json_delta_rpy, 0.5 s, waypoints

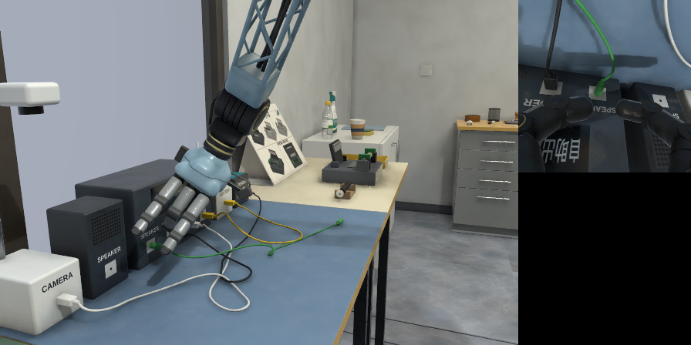R 870 -163 89, 52 1 -85, 5 100 5, 23, tips 0 -25 158, 30 125 157, 0 22 160, -30 125 157. Camera 603 678 382, 11 -97 -21, -99 -11 -1

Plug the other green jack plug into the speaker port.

{"arm": {"position": {"x": -130.4, "y": -93.1, "z": 17.8}, "rotation": {"roll": 1.3, "pitch": 3.2, "yaw": -33.1}, "thumb": {"thumb_x": 0.0, "thumb_y": 0.3, "thumb_z": 0.1}, "index": {"index_x": 0.0, "index_y": 0.5, "index_z": -0.5}, "middle": {"middle_x": 0.0, "middle_y": -0.1, "middle_z": 0.1}, "ring": {"ring_x": 0.0, "ring_y": -0.2, "ring_z": 0.2}}}
